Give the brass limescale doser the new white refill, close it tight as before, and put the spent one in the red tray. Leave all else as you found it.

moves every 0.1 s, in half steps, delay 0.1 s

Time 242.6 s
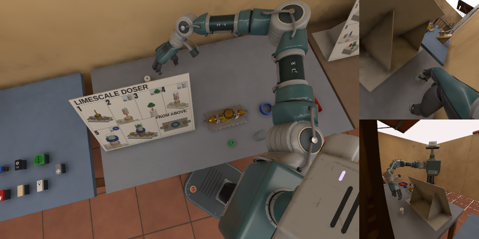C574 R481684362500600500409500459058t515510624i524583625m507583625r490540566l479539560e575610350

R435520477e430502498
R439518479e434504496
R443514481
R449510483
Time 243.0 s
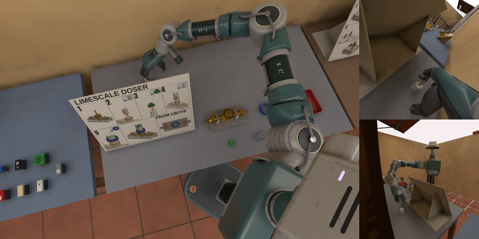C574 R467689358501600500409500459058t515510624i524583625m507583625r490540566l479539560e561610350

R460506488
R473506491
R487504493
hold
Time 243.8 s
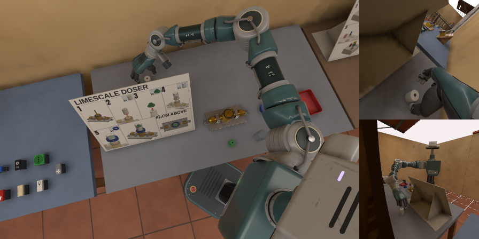C574 R458691356500600500409500459058t515510624i524583625m507583625r490540566l479539560e552612349

R501506502t500503500i500497500m500497500
R502514503t500505500m500498500r500500499
R504520502t500502500m500498500r500500499
R504524499
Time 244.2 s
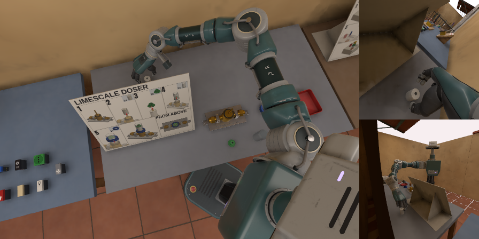C574 R458694357500600500409500459052t515514624i524581625m506581625r490540566l479539560e551613349

R502524496t500505500i499497500m500496500l500501499
R500522497t500502500i500498500m500498500r500500501l500501500
R500518497t500502500
Rt500508499i500495500m500496499r500500499l501500499
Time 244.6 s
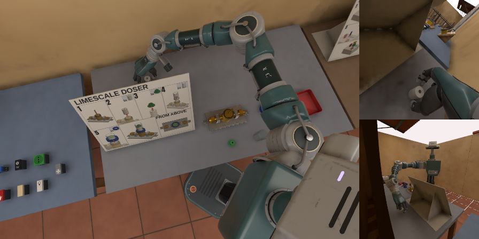C574 R458699357500600500409500459047t515517624i524579625m506579625r490540566l478540559e550617349

R502502496t500501500i500499500m500499500r499500500l501499500
Rt500506499i500496499m500496499r500500499l500500499
Rt500497500i500501500m500500501r500500501l500500501
R502498499t500501500i500498500m500498500
Ri500500501m500499500
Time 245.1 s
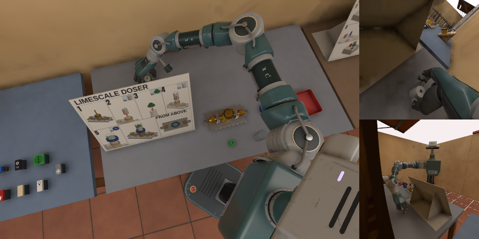C574 R458700357500600500409500459039t515521624i524575625m506575625r490540566l479539559e550617349

R500498500t501508499i500496500m500496499r500500498l500500499
Rt500503500i500496500m500496500r500500499l501500500
Rt500502501i500495500m500496501l501500500
Rt499501501i500495500m500496501r500500501l500500501
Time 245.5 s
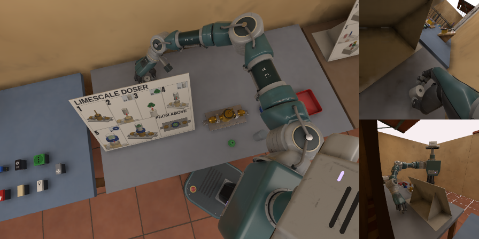C574 R458700357500600500409500459032t516525623i524572625m506572625r490540565l479539559e550617349

Rt500503500i500495500m500495500
Rt500504500i500495500m500494500
Rt500504500i500495500m500494500
Rt500499500i500495500m500500499
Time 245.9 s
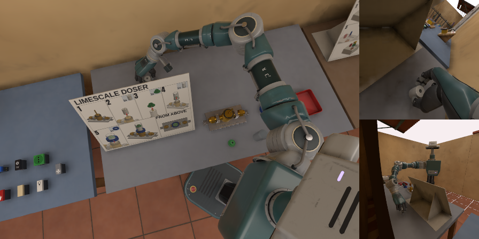C574 R458700357500600500409500459025t515526624i524566625m506567626r490540566l479539560e550617349

Rt500505498i500498499m500497498l500500499
Rt501514496i499496498m500494497r500500497l500500498
Rt501517496i499495498m500492498l501500497
Rt501515497r500500497
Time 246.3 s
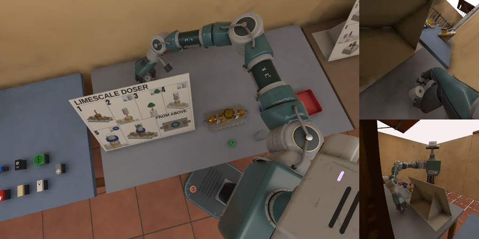C574 R458700357500600500409500459023t515527624i524564625m507566625r490540564l478539558e550617349

R500494497t501513497i499494499r500500497l501501497
R500488497t501514496i499493498m499492497r500500497
R500480497r500500497l500500498
R503472498r500500497l500500498
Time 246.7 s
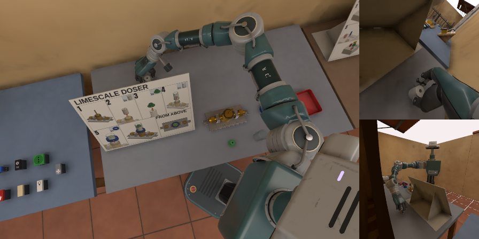C574 R458699357500600500409500459022t515528624i524564625m506566626r490540561l479540555e550617349

R513466500t501515496l500500498
R521464501r500501498l500501498
R517476499r500501498l500501498
R507490500
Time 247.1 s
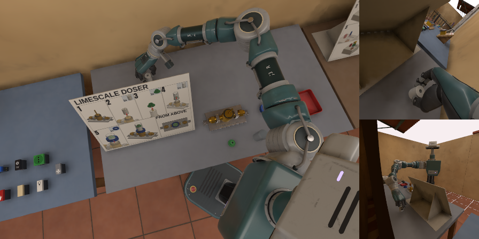C574 R460693358500600500409500459022t515528624i524564625m506566625r490540558l479540553e554613349

hold
Rr499501499l500501499
hold
hold
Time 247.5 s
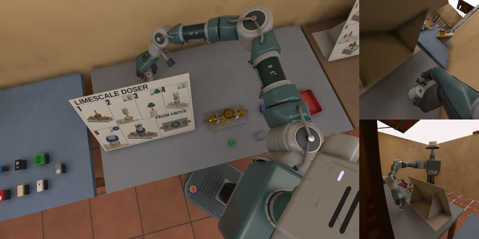C574 R461692358500600500409500459022t515528624i524564625m506566625r490542556l478542551e555613349

R502496496r500502499
R500494497
hold
hold
hold
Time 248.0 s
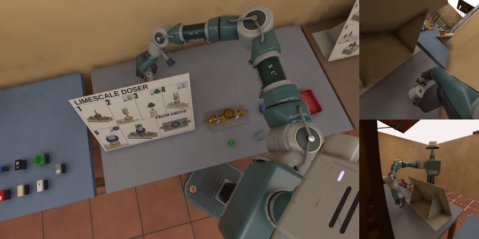C574 R461691358500600500409500459022t515528624i524564625m506566625r490543555l478542551e555613349

R518492501
R538484506
R563474513
R578470516
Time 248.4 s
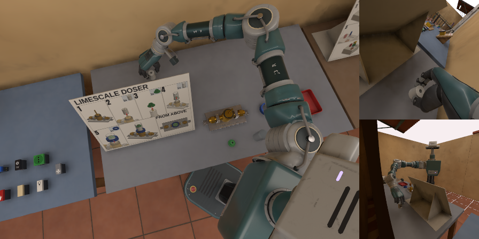C574 R466689359500600500409500459022t515528624i524564625m506566625r490543555l478542551e558612350

R586470517
R588470516t502516495i498492497
R586470517t502518495m500491497
R585470515t502519494i498491497
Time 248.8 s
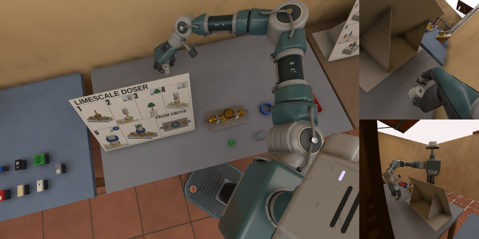C574 R484683363500600500409500459022t515528624i524564625m506566625r490543555l478542551e576610350

R585472515m500490496
R585472513
R586474507
R587474501
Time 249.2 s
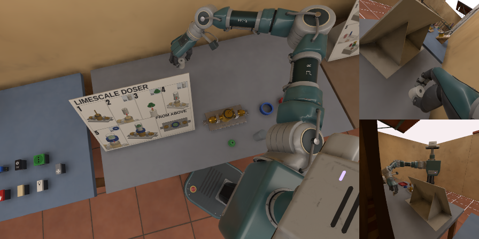C574 R504677367500600500409500459022t515528624i523564625m506566625r490543555l478542551e597612346

R590474499
R590474499
R590476499
R589476497
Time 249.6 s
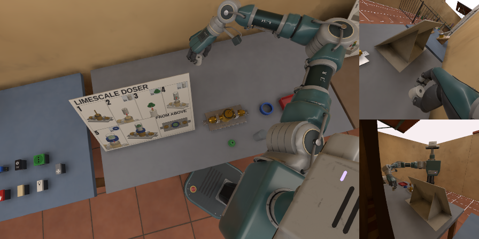C574 R521673367500600500409500459022t515528624i523564625m506566625r490543555l478542551e610615341

R585476485499502498500
R579476472499504498500e562538450
R574476456500506500500
R571478441500508500500
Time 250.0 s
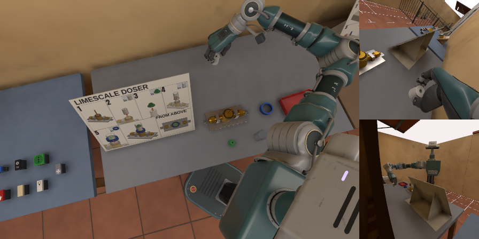C574 R538668364500600500408500461022t515528624i523564625m506566625r490543555l478542551e624622331

R572480432499510498500
R572480432499510498500e556536425
R568480438499508498500e550534424
R563480441499508498500e543532424
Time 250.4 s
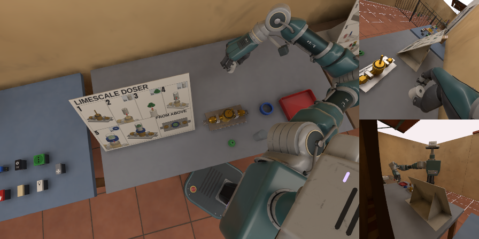C574 R553664351500600500406500467022t515528624i523564625m506566625r490543555l478542551e637630316

R549484452499508498500
R533488464500506500500
R515494481
hold
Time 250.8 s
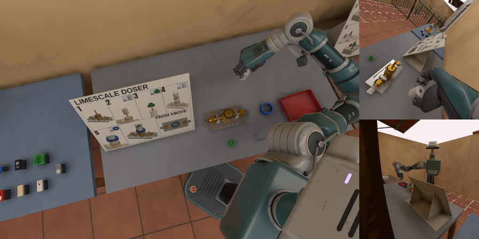C574 R563661342500600501404500472022t515528624i523564625m506566625r490543555l478542551e644635302

Rt501519494m500491497
hold
hold
hold
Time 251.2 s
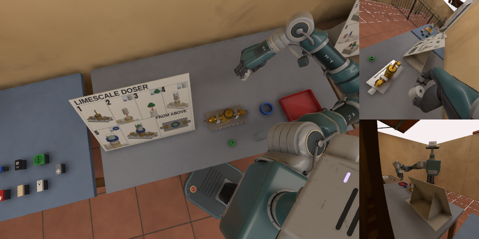C574 R563661342500600500404500472022t515528624i523564625m506566625r490543555l478542551e644635301

hold
R496500498
hold
R497500500
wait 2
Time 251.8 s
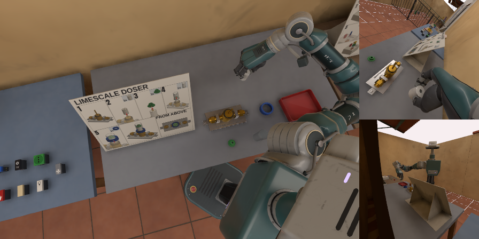C574 R563661342500600500404500472022t515528624i523564625m506566625r490543555l478542551e644635301

R496500498
R494500499 B500500499
R492498499 B499500498
R490498500500498500500 B498500496
R487498500 B498501495
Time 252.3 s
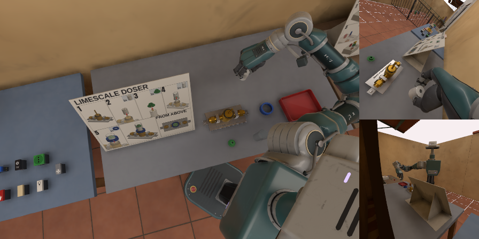C574 R562661342500600500404500472022t515528624i523564625m506566625r490543555l478542551e644634302

R486500501500498500500 B498501493
R481500502500496500500 B497501492
R478498505500496500500 B496500491
R477498503500496500500e488500523 B496500491
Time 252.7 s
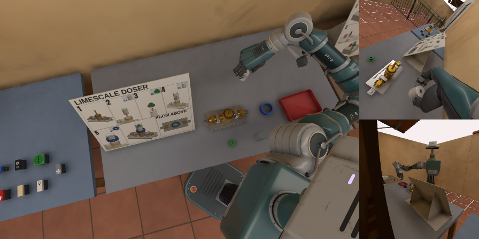C574 R562661342500600500404500472022t515528624i523564625m506566625r490543555l478542551e645633302

R474498503500496500500 B496501489
R471500506500494500500 B495501488
R468498506500494500500 B495501486
R467498505500494500500 B494501486
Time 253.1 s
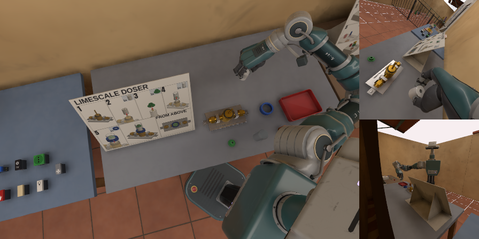C574 R562661342500600500404500471022t515528624i523564625m506566625r490543555l478542551e646632304

R463500506501494502500 B494501484
R460500506501494501500 B494501484
R460498507500494500500e477490537 B494502482
R457498507500494500500e478488537 B493502482
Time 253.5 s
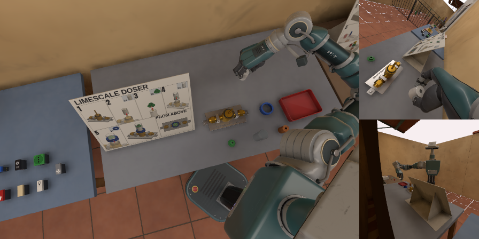C574 R562661342500600500404500471022t515528624i523564625m506566625r490543555l478542551e649629306

R455498508501492501500e472484540 B492502480
R453498507500492500500e473482541 B492501480
R452498509500492500500 B492501479
R451500508500490500500 B492501479
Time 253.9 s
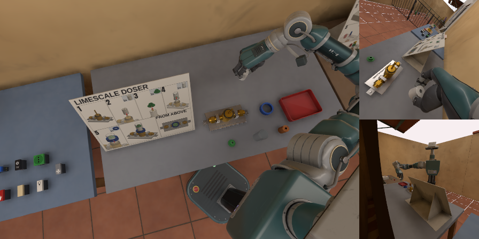C574 R562661342500600500404500472022t515528624i523564625m506566625r490543555l478542551e650625307

R448500509501490501500 B491502477
R448498507501492501500 B491502477
R447496507502492501500 B491502476
R445498509500490500500 B491502476
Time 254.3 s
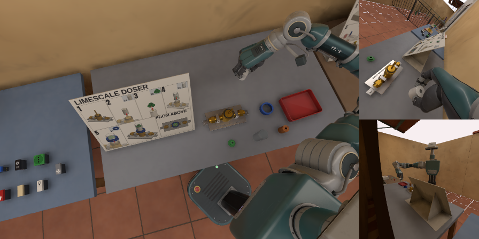C574 R562661342500600500404500471022t515528624i523564625m506566625r490543555l478542551e652620308

R446500510500490500500 B490502475
R443498509502490501500 B490502475
R444498508502490501500 B490502475
R443498508500490500500 B490502475
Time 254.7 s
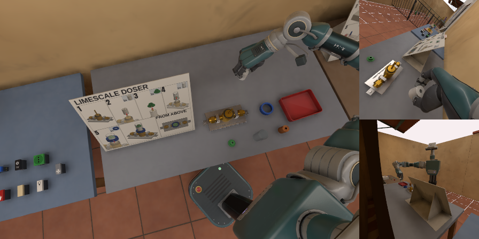C574 R562661342500600500404500471022t515528624i523564625m506566625r490543555l478542551e652613308

R443498509500490500500 B490502474
R440498511502490501500 B490502474
R441498510502490501500e450474537 B490502474
R441498508500490500500 B490502475
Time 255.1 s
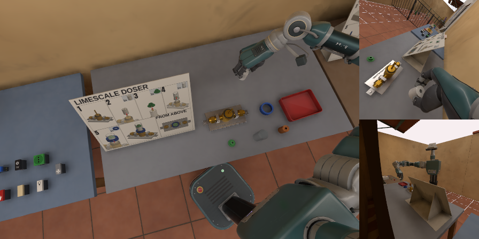C574 R562661342500600500404500471022t515528624i523564625m506566625r490543555l478542551e652610308

R441496509500490500500 B490502474
R442498509502490501500 B490502474
R442498510502490501500 B491502474
R444498509502490501500 B491502475
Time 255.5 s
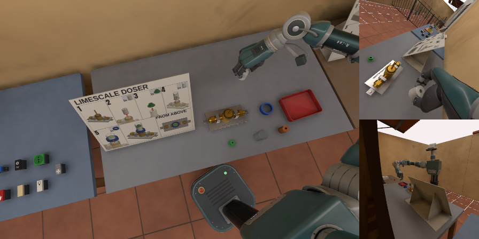C574 R562661342500600500404500472022t515528624i523564625m506566625r490543555l478542551e650604306

R442500509500490500500 B490502475
R443498509500490500500 B490502476
R445496506500490500500 B491502476
R447498508502490501500 B491502476
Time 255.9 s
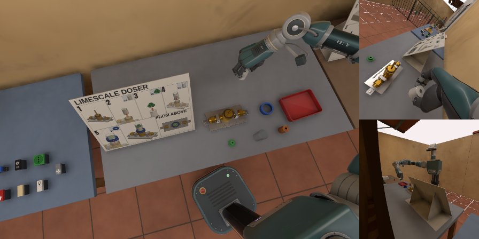C574 R561661342500600500404500471022t515528624i523564625m506566625r490543555l478542551e648603304

R447500509502490501500 B491502477
R448498508500492500500 B491502478
R449498507500492500500 B492502478
R451500506502492501500 B492502479
